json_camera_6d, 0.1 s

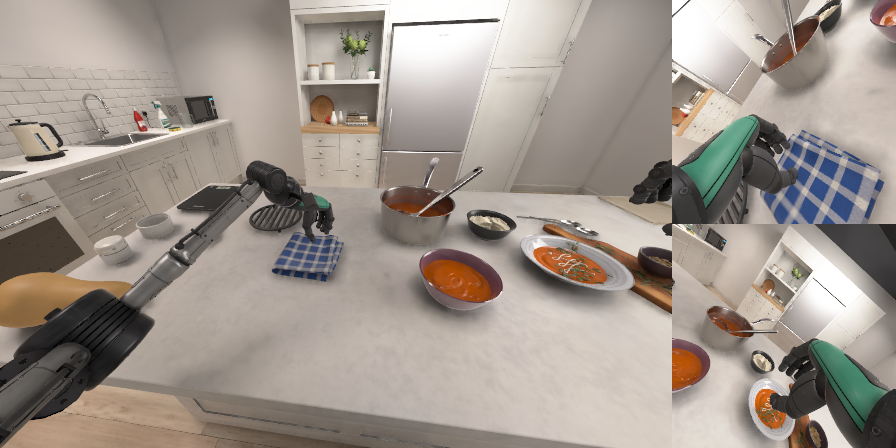R 441 -18 303, -1 54 84, -4 -84 54, 35, tips 15 22 125, 21 72 126, 4 73 125, -12 73 122, -28 74 109. L -45 25 595, 3 80 60, -68 45 -57, 30, tips 15 -24 124, 21 -69 125, 4 -69 125, -12 -69 122, -27 -72 109. Camera 403, -2 -85 -53
{"right": {"position": [0.441, -0.018, 0.303], "rotation": [-0.999, 0.028, -0.035, -0.043, -0.840, 0.541], "gripper": 0.035, "thumb": [0.015, 0.022, 0.125], "index": [0.021, 0.072, 0.126], "middle": [0.004, 0.073, 0.125], "ring": [-0.012, 0.073, 0.122], "little": [-0.028, 0.074, 0.109]}, "left": {"position": [-0.045, 0.025, 0.595], "rotation": [0.731, 0.391, -0.560, -0.682, 0.453, -0.575], "gripper": 0.030, "thumb": [0.015, -0.024, 0.124], "index": [0.021, -0.069, 0.125], "middle": [0.004, -0.069, 0.125], "ring": [-0.012, -0.069, 0.122], "little": [-0.027, -0.072, 0.109]}}

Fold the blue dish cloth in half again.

{"right": {"position": [0.441, -0.018, 0.303], "rotation": [-0.999, 0.028, -0.035, -0.043, -0.840, 0.541], "gripper": 0.035, "thumb": [0.015, 0.022, 0.125], "index": [0.021, 0.072, 0.125], "middle": [0.004, 0.073, 0.125], "ring": [-0.012, 0.073, 0.122], "little": [-0.028, 0.075, 0.109]}, "left": {"position": [-0.035, 0.023, 0.595], "rotation": [0.516, 0.509, -0.689, -0.854, 0.366, -0.369], "gripper": 0.022, "thumb": [0.015, -0.027, 0.124], "index": [0.021, -0.067, 0.125], "middle": [0.004, -0.068, 0.125], "ring": [-0.012, -0.069, 0.122], "little": [-0.027, -0.072, 0.109]}}
